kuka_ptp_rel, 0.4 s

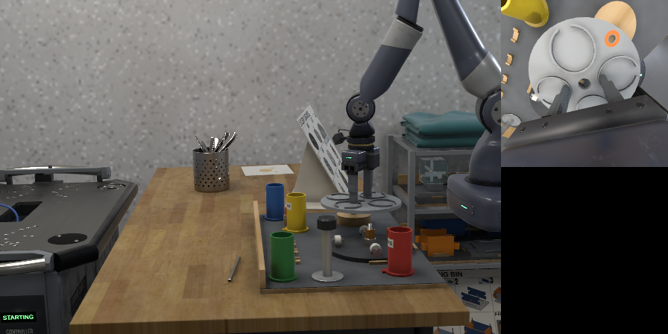R joints 13 36 114 0 30 29, 383 -78 110, 0 0 -100, -67 -74 0, 58. Torso joints 520. Base. Camera 752 1704 534, -5 -98 -19, -100 6 -3

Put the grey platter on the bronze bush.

PTP_REL {A1 -4.95, A2 -0.44, A3 0.44, A4 -0.22, A5 0.38, A6 15.34}
GRIP(50.3)
